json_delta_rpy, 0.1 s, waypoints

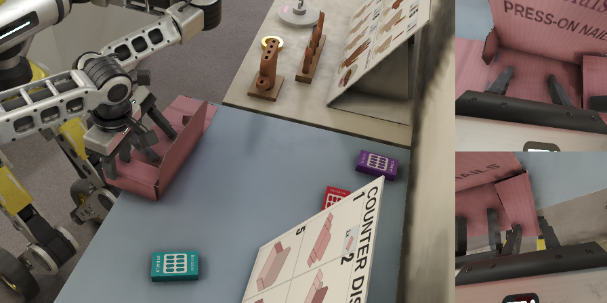R 412 -47 58, -7 -1 -100, 21 -98 -1, 37. L 414 72 17, 69 15 -70, 21 -98 0, 66. Base. Camera 922 -432 753, -38 57 -73, 81 58 3

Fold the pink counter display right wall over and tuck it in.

{"right": {"position": {"x": 1.2, "y": -1.6, "z": -14.0}, "rotation": {"roll": 0.1, "pitch": 0.0, "yaw": -0.1}}, "left": {"position": {"x": -0.1, "y": 0.2, "z": -8.0}, "rotation": {"roll": -0.1, "pitch": 1.5, "yaw": -0.1}}}
